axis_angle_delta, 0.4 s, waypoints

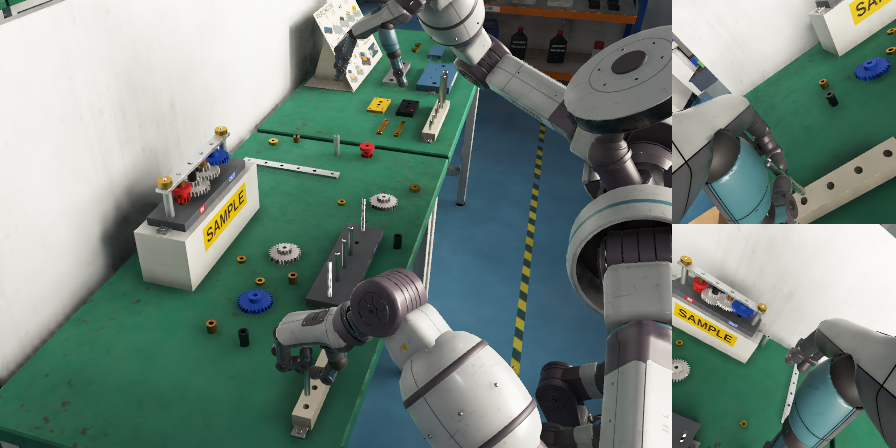R 683 -117 371, 0 0 -100, 100 0 0, 119, tips 21 -13 152, 30 130 154, 6 130 155. L 580 515 96, 10 0 -99, -99 -5 -10, 0, tips 24 -42 133, 28 -67 136, 9 -56 79. Base. Camera 266 1194 877, 30 -78 -55, -93 -36 0

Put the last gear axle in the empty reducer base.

right position: 0.0 0.0 0.0
left position: 1.3 -7.0 1.3; rotation: 0.05 0.04 -1.00 3.1; thumb: 0.1 -0.6 -0.2; index: 0.1 0.5 -0.2; middle: 0.0 0.0 0.0
base: 0.0 0.0 0.0
